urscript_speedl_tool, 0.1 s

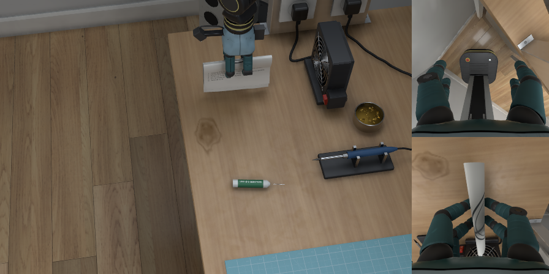R 57 1039 868, 0 100 0, -7 0 100, 10, tips 19 -14 129, 19 12 129, -19 12 129, -19 -11 129. L 425 1020 1218, 0 100 0, -60 0 -80, 112, tips 19 66 131, 19 -66 131, -19 -66 131, -19 66 131. Camera 1121, -1 83 55, 100 1 0

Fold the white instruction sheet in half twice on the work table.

speedl(in_tool([0.000, 0.000, 0.000, 0.00, 0.00, 0.00]), a=5) # right
rq_move(237) # right
set_thumb([0.000, 0.000, 0.000]) # right
set_index([0.000, 0.000, 0.000]) # right
set_middle([0.000, 0.000, 0.000]) # right
set_ring([0.000, 0.010, 0.000]) # right
speedl(in_tool([0.000, 0.000, 0.000, 0.00, 0.00, 0.00]), a=5) # left
rq_move(0) # left
set_thumb([0.000, 0.000, 0.000]) # left
set_index([0.000, 0.000, 0.000]) # left
set_middle([0.000, 0.000, 0.000]) # left
set_ring([0.000, 0.000, 0.000]) # left
